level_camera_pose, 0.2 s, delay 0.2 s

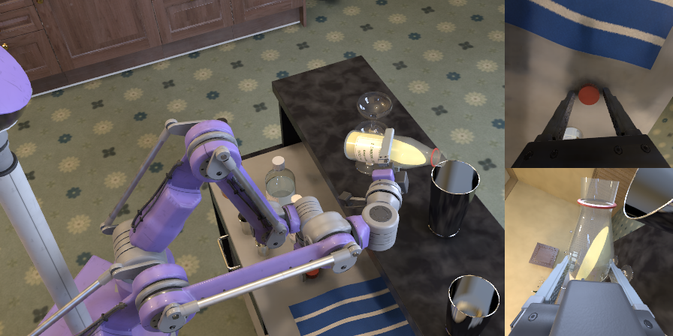R 215 921 893, 27 10 96, 23 96 -17, 67. L 27 1345 867, 0 100 0, -78 0 -63, 54. Camera 1357, -7 73 68, 100 10 0
R554730473527510596523596483067 L507836467500600500422500437054

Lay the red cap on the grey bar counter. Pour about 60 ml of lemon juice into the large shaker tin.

R554728473527507596514598489057 L507835467500600500422500437054
